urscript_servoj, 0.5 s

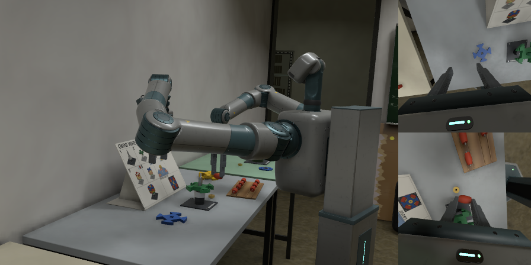R joints 109 15 -106 113 -77 73 6, 484 9 128, -1 0 -100, -100 3 1, 39. L joints 116 80 -87 125 -70 110 -112, 401 445 263, 0 0 -100, 34 -94 0, 75. Torso joints 655. Base. Camera -627 1360 540, 67 -73 -13, -73 -68 4
servoj([1.8996, 0.2577, -1.8465, 1.9784, -1.3416, 1.2791, 0.0989]) # right
rq_move(177) # right
servoj([2.0168, 1.3985, -1.5237, 2.1733, -1.2196, 1.9180, -1.9509]) # left
rq_move(106) # left
set_torso([0.655])
set_base([0.000, 0.000, 0.0000])

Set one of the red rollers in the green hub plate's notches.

servoj([1.8686, 0.1331, -1.7989, 1.8058, -1.3189, 1.3218, -0.2917]) # right
rq_move(255) # right
servoj([2.0182, 1.3974, -1.5228, 2.1732, -1.2173, 1.9190, -1.9490]) # left
set_base([0.000, 0.000, -0.0005])
